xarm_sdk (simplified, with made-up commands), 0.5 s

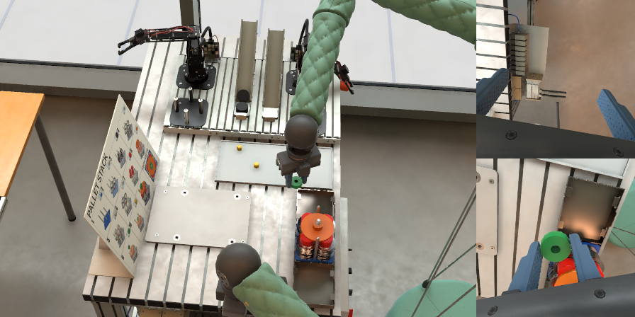R 638 -9 131, 0 0 -100, -86 -52 0, 35. L 698 483 276, 0 0 -100, 0 100 0, 110. Base. Camera 566 1105 1601, 13 -61 -78, -98 -20 0
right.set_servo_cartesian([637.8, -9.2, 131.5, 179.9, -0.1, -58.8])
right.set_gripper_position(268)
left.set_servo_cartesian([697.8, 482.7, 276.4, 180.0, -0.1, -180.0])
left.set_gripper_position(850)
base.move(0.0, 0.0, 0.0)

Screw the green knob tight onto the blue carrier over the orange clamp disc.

right.set_servo_cartesian([586.3, 58.1, 139.4, 180.3, 0.1, -36.4])
right.set_gripper_position(191)
left.set_servo_cartesian([697.8, 482.6, 276.3, 180.0, -0.1, -180.0])
